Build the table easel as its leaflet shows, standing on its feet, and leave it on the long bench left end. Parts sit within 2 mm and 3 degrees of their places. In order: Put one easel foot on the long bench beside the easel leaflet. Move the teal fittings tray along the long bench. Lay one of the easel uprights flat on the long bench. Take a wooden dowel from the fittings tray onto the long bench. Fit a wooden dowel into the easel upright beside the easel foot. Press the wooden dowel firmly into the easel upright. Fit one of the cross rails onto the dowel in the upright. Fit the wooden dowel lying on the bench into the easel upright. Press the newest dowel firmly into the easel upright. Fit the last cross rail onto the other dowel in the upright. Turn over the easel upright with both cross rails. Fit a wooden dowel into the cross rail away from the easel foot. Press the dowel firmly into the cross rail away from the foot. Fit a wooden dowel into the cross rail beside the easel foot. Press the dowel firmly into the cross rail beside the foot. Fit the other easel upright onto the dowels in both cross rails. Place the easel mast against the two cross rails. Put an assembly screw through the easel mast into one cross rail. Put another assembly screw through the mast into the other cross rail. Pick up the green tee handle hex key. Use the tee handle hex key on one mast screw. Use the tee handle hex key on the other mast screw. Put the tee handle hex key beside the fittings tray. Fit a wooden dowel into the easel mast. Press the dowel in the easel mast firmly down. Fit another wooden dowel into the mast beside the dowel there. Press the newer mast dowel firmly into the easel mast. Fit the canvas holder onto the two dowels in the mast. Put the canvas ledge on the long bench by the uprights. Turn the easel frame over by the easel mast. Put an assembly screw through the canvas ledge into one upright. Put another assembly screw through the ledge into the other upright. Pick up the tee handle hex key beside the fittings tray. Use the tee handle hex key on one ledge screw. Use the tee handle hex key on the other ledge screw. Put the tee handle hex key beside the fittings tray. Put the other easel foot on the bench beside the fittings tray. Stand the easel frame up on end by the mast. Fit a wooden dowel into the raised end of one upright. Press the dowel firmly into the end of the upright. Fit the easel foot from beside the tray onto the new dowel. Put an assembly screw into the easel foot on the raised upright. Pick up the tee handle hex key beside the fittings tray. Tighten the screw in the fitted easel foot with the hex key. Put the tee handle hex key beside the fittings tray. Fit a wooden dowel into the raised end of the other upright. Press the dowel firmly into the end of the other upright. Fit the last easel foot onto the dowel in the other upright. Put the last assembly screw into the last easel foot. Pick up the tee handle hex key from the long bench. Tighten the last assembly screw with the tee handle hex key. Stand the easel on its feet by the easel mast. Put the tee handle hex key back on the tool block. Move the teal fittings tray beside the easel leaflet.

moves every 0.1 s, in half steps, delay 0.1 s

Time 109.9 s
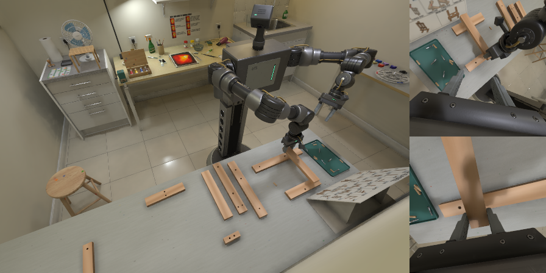C546 R624725429502600503408503462040e572627412 L661673449470589466413489548062e726614514

R498534502495498503500 L522502526486518467500e498454512
R498516500 L511500516493510482500e497470508
R500506500 L505500507497504491500
hold
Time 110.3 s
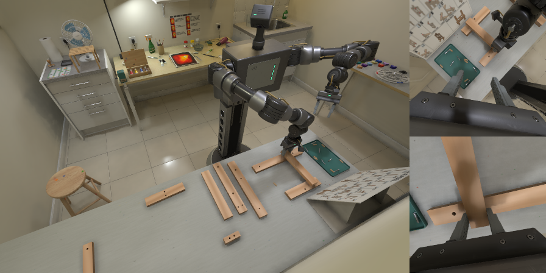C546 R623731430500600501408500461039e574630414 L665673454484590461419511558062e725608516

hold
hold
hold
hold
hold
